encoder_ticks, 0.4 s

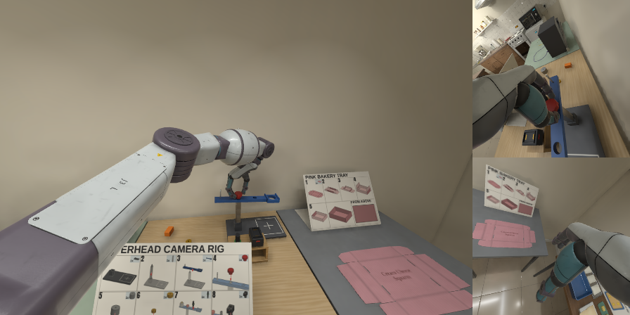R joints 35 94 14 101 91 -75 13, 620 -608 1246, 0 0 -100, 100 0 0, 119, tips 21 -13 152, 30 130 154, 6 130 155. L joints 128 22 -120 48 102 -115 158, 867 324 1052, 0 1 -100, 75 -66 -1, 35, tips 22 -30 153, 30 -84 155, 5 -86 154. Torso joints 452. Base. Head 25 17. Camera 216 38 1454, 87 40 -30, 42 -91 0
2441,3122,2208,3201,3083,1193,2194,119,21,-13,152,30,130,154,6,130,155,3509,2293,688,2594,3206,741,3846,35,22,-30,153,30,-84,155,5,-86,154,452,0,0,2048,2327,2245

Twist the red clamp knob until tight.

2444,3121,2209,3201,3084,1191,2194,119,21,-13,152,30,130,154,6,130,155,3539,2314,665,2680,3156,788,3744,18,22,-37,152,30,-79,154,6,-84,154,450,0,0,2048,2327,2245
